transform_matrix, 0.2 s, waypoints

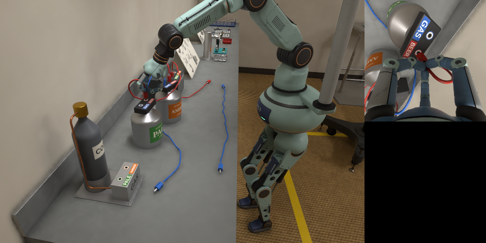R 693 98 1062, 43 -13 -89, 83 -32 45, 4, tips 0 -8 128, 10 4 133, -10 5 132. Base. Camera 687 1077 1516, -13 -84 -53, -99 15 1
matrix: 0.348 0.833 0.430 0.693 0.937 -0.324 -0.130 0.098 0.031 0.448 -0.894 1.062; gripper: 0.004; thumb: 0.000 -0.008 0.128; index: 0.010 0.004 0.133; middle: -0.010 0.005 0.132
base: 0.000 0.000 0.000

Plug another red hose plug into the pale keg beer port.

matrix: 0.348 0.834 0.428 0.692 0.937 -0.324 -0.131 0.098 0.030 0.446 -0.894 1.055; gripper: 0.000; thumb: 0.000 -0.004 0.125; index: -0.004 -0.002 0.121; middle: 0.004 -0.002 0.121
